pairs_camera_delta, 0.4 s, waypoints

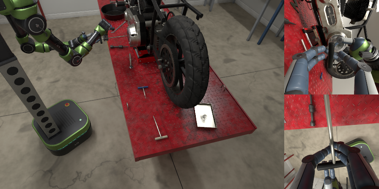R -320 -488 1653, -9 44 89, 23 88 -41, 0, tips 0 -3 143, 12 3 145, -12 3 146. L -387 -497 1639, 97 -17 18, 11 -35 -93, 32, tips 0 25 145, 12 -24 147, -12 -24 146. Base. Camera 1906, 2 -65 -76

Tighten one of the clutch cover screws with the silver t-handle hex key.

R: position x=+0 y=+0 z=+0 rotation rx=+0.1 ry=+0.0 rz=+0.0 thumb thumb_x=+0 thumb_y=+8 thumb_z=-4 index index_x=+0 index_y=-6 index_z=-2 middle middle_x=+0 middle_y=-7 middle_z=-4 | L: position x=+14 y=-2 z=+2 rotation rx=-0.1 ry=-0.1 rz=+0.0 grip=+1 thumb thumb_x=+0 thumb_y=+0 thumb_z=+0 index index_x=+0 index_y=+0 index_z=+0 middle middle_x=+0 middle_y=+0 middle_z=+0 | base forward=+0 left=+0 turn_left=+0.0
